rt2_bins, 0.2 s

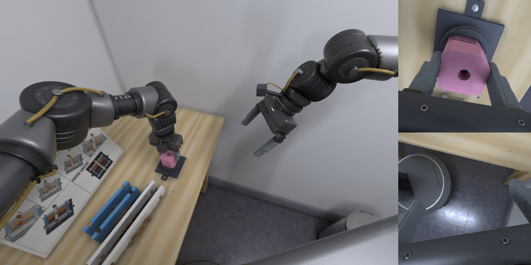R 436 -263 255, 6 50 -87, 99 -11 0, 110. L 561 -9 68, 0 0 -100, -54 -84 0, 56. Base. Head -14 49. Camera 126 -20 684, 64 -16 -75, -25 -97 0

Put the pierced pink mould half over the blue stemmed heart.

0 128 128 128 128 128 128 0 128 128 127 128 128 128 149 128 128 128 128 128
